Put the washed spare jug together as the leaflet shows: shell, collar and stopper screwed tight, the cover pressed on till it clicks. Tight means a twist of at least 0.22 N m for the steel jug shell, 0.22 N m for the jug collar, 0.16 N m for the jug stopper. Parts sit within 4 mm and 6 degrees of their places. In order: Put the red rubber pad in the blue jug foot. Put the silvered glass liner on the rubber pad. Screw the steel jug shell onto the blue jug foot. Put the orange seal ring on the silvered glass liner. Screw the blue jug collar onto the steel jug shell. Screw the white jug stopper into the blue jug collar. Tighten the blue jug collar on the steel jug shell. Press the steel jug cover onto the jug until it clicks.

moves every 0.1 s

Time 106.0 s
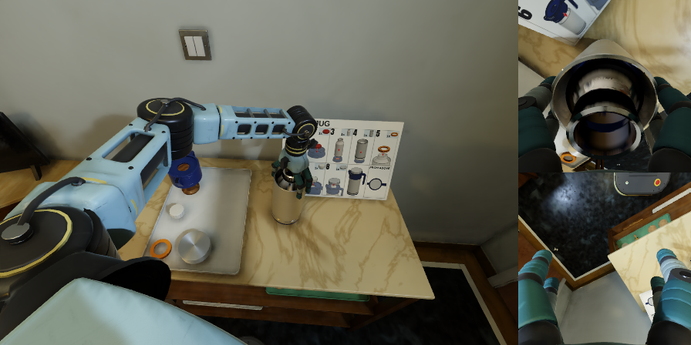C548 R609580250500600500417500556112t519434631i519566631m481566631r481434631e611523173 L527638361500600500560500420098t519558632i519444632m481442632r481556632e459565331 E534548

L498505500500521500500i502546497m502543499r502459499
L498505500500514500500i502546498m502543500r502459500
Li502545498m502542500r502459500
Li502545498m502542500r502459500
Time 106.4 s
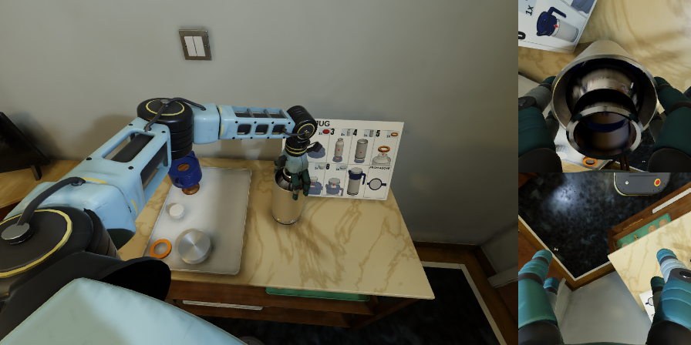C548 R609580250500600500417500556112t519434631i519566631m481566631r481434631e611523173 L527638361500600500545500411098t519558632i519444632m481442632r481556632e459565331 E534548

Li502545498m502542500r502459500
Li502545498m502542500r502459500
Li502545498m502542500r502459500
L498505500500503500500i502545498m502542500r502459500
L498505500500506500500i502546498m502542500r502459500
L498505500500510500500i502546498m502542500r502459500
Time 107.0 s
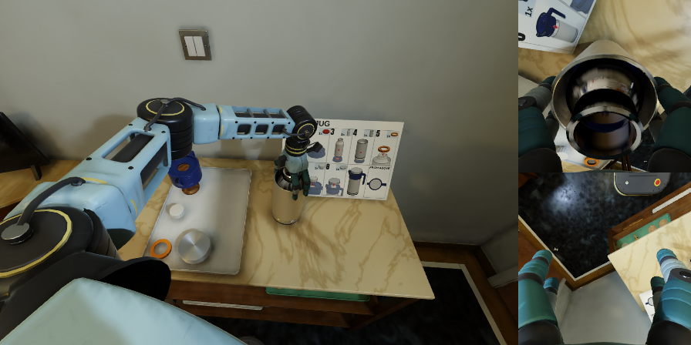C548 R609580250500600500417500556112t519434631i519566631m481566631r481434631e611523173 L527638361500600500543500410098t519558632i519444632m481442632r481556632e459565331 E534548

L498505500500512500500i502546498m502542500r502459500
L499505500500510500500i502546498m502542500r502459500
L499505500500507500500i502546498m502542500r502459500
Li502546498m502542500r502459500
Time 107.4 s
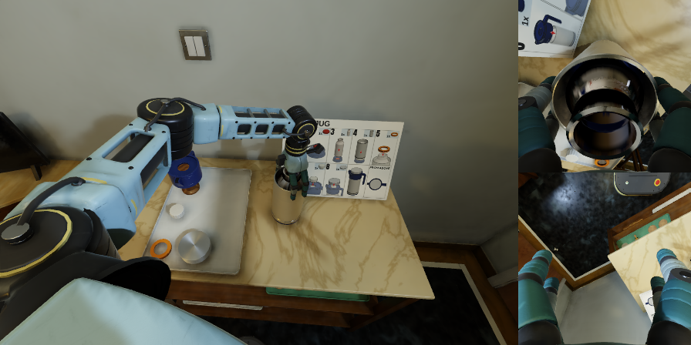C548 R609580250500600500417500556112t519434631i519566631m481566631r481434631e611523173 L527638361500600500534500406098t519558632i519444632m481442632r481556632e459565331 E534548

Li502546498m502542500r502459500
Li502546498m502542500r502459500
Li502546498m502542500r502459500
Lt499477503i502535501m502532502r502469502
L499504500t500492502i501512502m501511502r501490502
L499502500t500501500i500499500m500499500r500501500
L498501500t500503500i500497500m500497500r500503500
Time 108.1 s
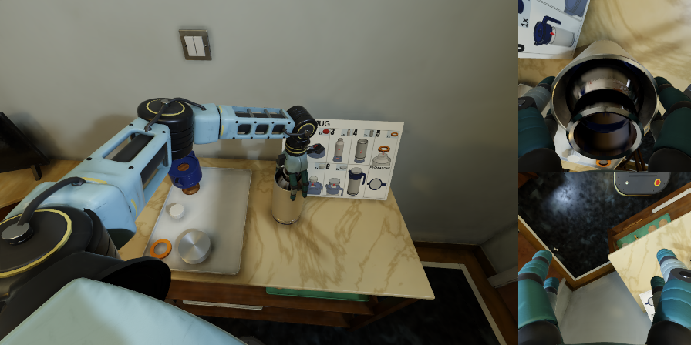C548 R609580250500600500417500556112t519434631i519566631m481566631r481434631e611523173 L527638361500600500533500406102t519560631i519441631m481440631r481559631e459565330 E534548

Lt500504501i500496501m500496501r500504501
L498500499t500516494i500483494m500484494r500517494
Lt499517492i500481492m500482492r500518492
Li500487494m500488494r500514493
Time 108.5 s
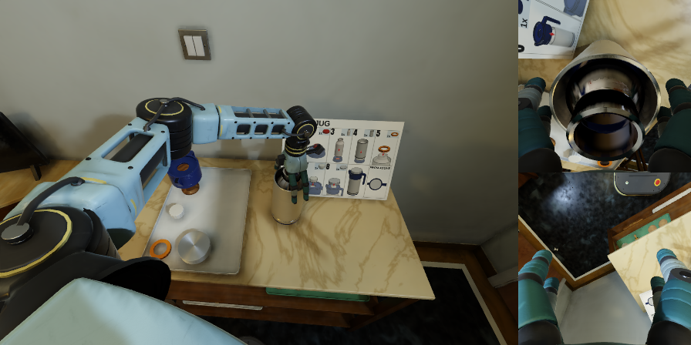C548 R609580250500600500417500556112t519434631i519566631m481566631r481434631e611523172 L527638360500600500532500405112t519576625i519426626m481425626r481574626e459565330 E534548

Lt500503498i500496498m500496498r500505498
L499499499t500498501m500501500r500499500
Lr500498501
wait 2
L499493500t500488506i500513506m500512506r500488506
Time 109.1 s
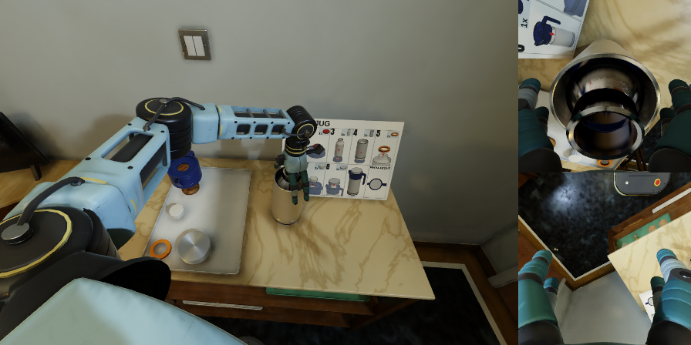C548 R609580250500600500417500556112t519434631i519566631m481566631r481434631e611523172 L527638360500600500532500405112t519576626i519424626m481425626r481575626e459565330 E534548

L499485500t500487506
L498474500t500488505i500512505m500511505r500489505e497486502
L498466499500499500500t500489501i500510502m500510502r500491502
L496458499500497500500t500488500i500513500m500513500r500487500
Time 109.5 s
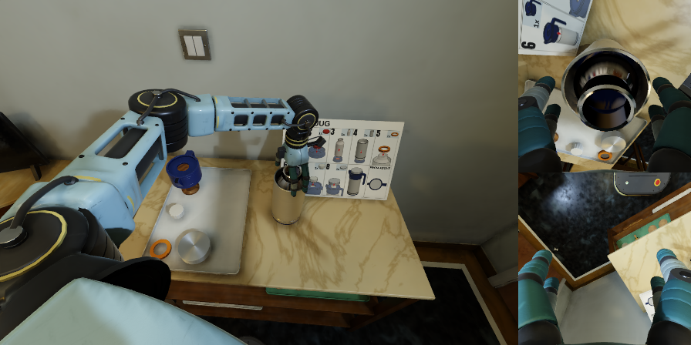C548 R609580249500600500417500556112t519434631i519566631m481566631r481434631e611523172 L527629361500600500533500405103t519559631i519439631m481439631r481562631e457561331 E534548

L494455497500493500500t500489500i500512500m500512500r500488500
L485460494500487500500t500489500i500511500m500511500r500489500
L476470489500481500500t500490500i500511500m500512500r500488500
L468484487499477500500t500497500i500506501m500506501r500494501
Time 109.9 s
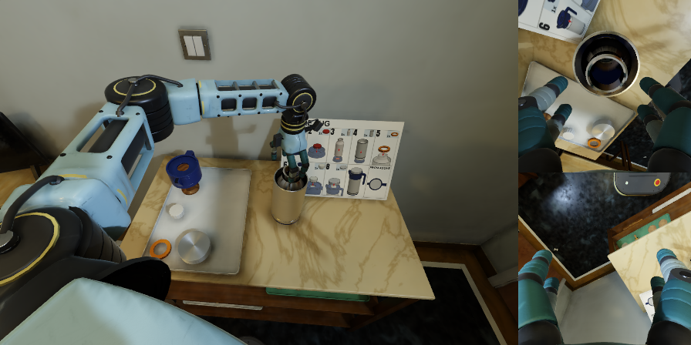C548 R609580250500600500417500556112t519434631i519566631m481566631r481434631e611523172 L522617358501600501547501412076t519545631i519453631m481453631r481547631e451555331 E534548

L463494486499476500500t500488500i500520500m500520500r500480500
L460502486499475501500t500497500i500504500m500504500r500496500
L459505486499475501500t500487499i500518498m500518498r500482498
L459507486499475501500t500504499i500494499m500494499r500505499
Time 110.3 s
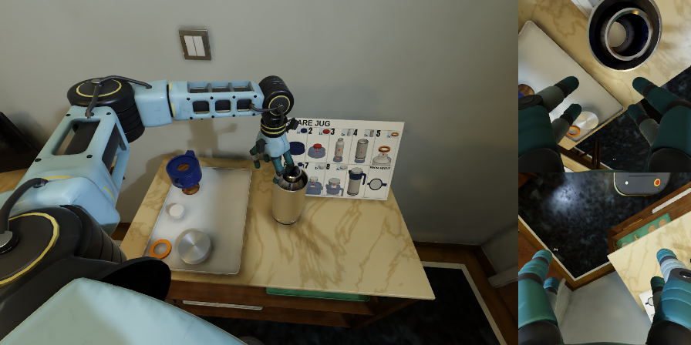C548 R609580250500600500417500556112t519434631i519566631m481566631r481434631e611523172 L509617354500600501570500428054t519536631i519466631m481466631r481534631e438555329 E534548

L459507486499475500500t500505500
L459507486499475500500
L459507486499475500500r500505500
L459508485499476501500
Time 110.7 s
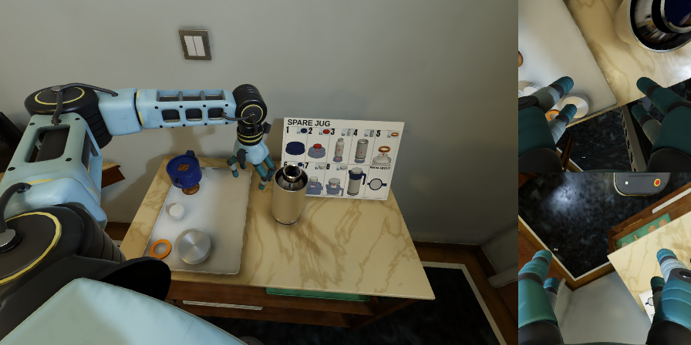C548 R609580250500600500417500556112t519434631i519566631m481566631r481434631e611523172 L496620350501600500588500452069t519543631i519458631m481457631r481542631e425555324 E534548

L459508485499476501500
L460508485500476501500
L461508486500476500500
L461509486499476500500
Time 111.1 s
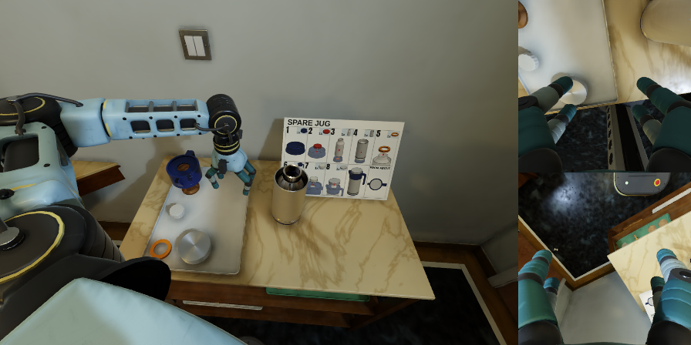C548 R609580250500600500417500556112t519434631i519566631m481566631r481434631e611523173 L483622345500600501598500478070t519543631i519457631m481457631r481543631e414556316 E534548

L460509486499475500500
L460508486499475501500
L461507485500475501500
L461506485500476501500
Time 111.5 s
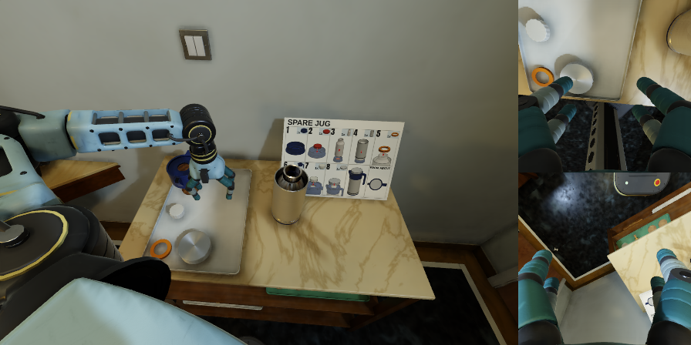C548 R609580250500600500417500556112t519434631i519566631m481566631r481434631e611523173 L469625340500600500600500507070t519543631i519457631m481457631r481543631e404555307 E534548

L460506486500476500500
L460507486499476500500e478497467
L460508485499476500500e479498465
L461507484500476500500e481498464
